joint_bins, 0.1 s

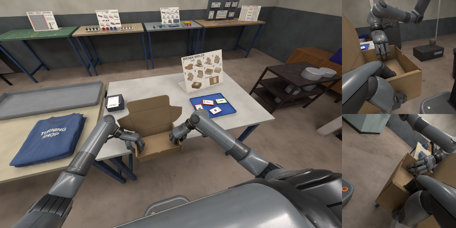R joints 5 37 -22 113 72 -77 -58, 435 -141 831, 0 8 -100, 0 100 8, 6, tips 17 37 123, 25 58 124, 6 60 124, -14 62 120. L joints 22 26 -24 85 86 -97 -48, 432 97 831, -52 -12 -85, -1 99 -13, 3, tips 20 -38 122, 25 -58 124, 6 -58 122, -13 -56 120. Torso joints 708. Base. Head -14 49. Camera 125 -19 1460, 64 -16 -75, -25 -97 0

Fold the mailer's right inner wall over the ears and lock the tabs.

128 128 128 128 128 128 128 0 129 137 123 128 123 126 128 125 127 128 126 128 125 129 129 133 127 130 132 0 128 138 132 128 123 130 128 126 129 128 126 129 128 128 128 128 128 128
